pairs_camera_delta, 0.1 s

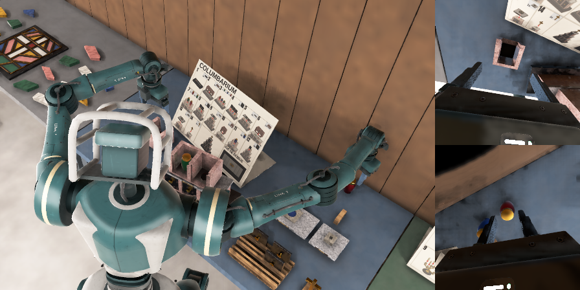R 488 113 1547, -4 66 75, 61 61 -50, 46. L -230 -133 1582, -4 65 76, 75 52 -41, 104. Base. Camera 1308, 4 -65 -75

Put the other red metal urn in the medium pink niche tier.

R: position x=+0 y=+1 z=+2 rotation rx=+0.0 ry=+0.2 rz=+0.2 | L: position x=+0 y=+0 z=+0 | base forward=+0 left=+0 turn_left=+0.0
